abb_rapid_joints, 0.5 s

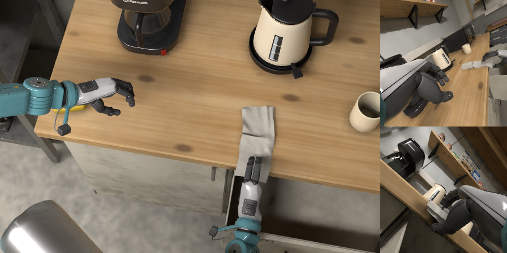R joints 26 63 -72 111 -74 -69 128, 487 -310 897, 88 -4 -47, 47 -2 88, 55, tips 15 12 124, 24 82 125, 7 82 125. L joints 132 28 -141 102 54 8 78, 539 36 1063, 4 -43 -90, -67 66 -35, 26, tips 15 -26 124, 24 -67 126, 7 -67 125. Torso joints 307. Camera -5 -269 2344, 37 9 -92, 19 -98 -2
T_ROB_R: MoveAbsJ [25.6,63.1,-72.1,110.9,-74.5,-69.2,127.6], vmax, fine, tool0;
T_ROB_R: g_MoveTo 54.9;
T_ROB_R: Set_thumb [14.6,12.0,124.4];
T_ROB_R: Set_index [23.7,81.7,125.1];
T_ROB_R: Set_middle [6.7,81.9,125.2];
T_ROB_L: MoveAbsJ [132.2,28.2,-140.9,102.4,54.0,7.6,77.7], vmax, fine, tool0;
T_ROB_L: g_MoveTo 26.0;
T_ROB_L: Set_thumb [14.9,-26.2,124.3];
T_ROB_L: Set_index [24.0,-67.2,125.6];
T_ROB_L: Set_middle [6.9,-67.2,124.9];
Set_torso [306.7];

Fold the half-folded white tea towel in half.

T_ROB_R: MoveAbsJ [27.1,64.0,-73.8,112.0,-73.6,-69.9,127.3], vmax, fine, tool0;
T_ROB_R: g_MoveTo 35.7;
T_ROB_R: Set_thumb [14.8,21.7,124.4];
T_ROB_R: Set_index [23.7,72.7,125.2];
T_ROB_R: Set_middle [6.6,71.5,125.2];
T_ROB_L: g_MoveTo 26.1;
T_ROB_L: Set_thumb [14.9,-25.6,124.9];
T_ROB_L: Set_index [23.7,-68.0,125.4];
T_ROB_L: Set_middle [6.9,-67.0,124.9];
